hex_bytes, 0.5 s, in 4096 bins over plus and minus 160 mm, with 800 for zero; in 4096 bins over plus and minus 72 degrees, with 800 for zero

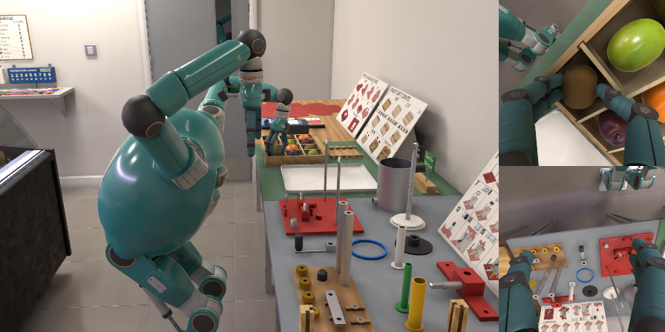R 2 321 1099, 0 100 0, 5 0 100, 126, tips 0 -75 146, 12 74 147, -12 74 147. L 101 584 1822, -15 98 -16, 66 22 72, 42, tips 0 27 145, 12 -31 147, -12 -33 147. Base. Camera 629, -1 33 94, 100 2 0

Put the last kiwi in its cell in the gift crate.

8008008008008008000008008008008008008008008008007FA7DA7DA72C8008039D880081D7FB8007F57F38007F47FF800800800
